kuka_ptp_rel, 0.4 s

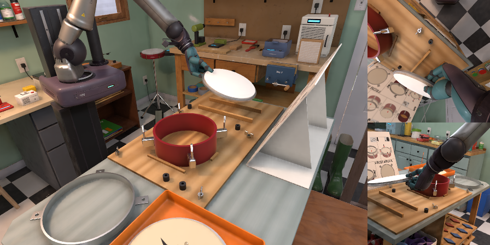R joints -56 32 10 107 -75 40 -66, 426 393 159, 97 17 -18, -18 -3 -98, 0, tips 15 41 124, 24 52 124, 6 53 125, -10 40 59, -21 40 53. Torso joints 754. Base. Camera 1039 -318 469, -64 58 -50, 69 72 -5

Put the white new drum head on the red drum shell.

PTP_REL {A1 0.91, A2 -2.35, A3 1.07, A4 -0.67, A5 3.28, A6 1.23, A7 -4.23}
SET_ring({ring_x 0.1, ring_y 0.8, ring_z -1.2})
SET_little({little_x -0.5, little_y 1.0, little_z -0.7})
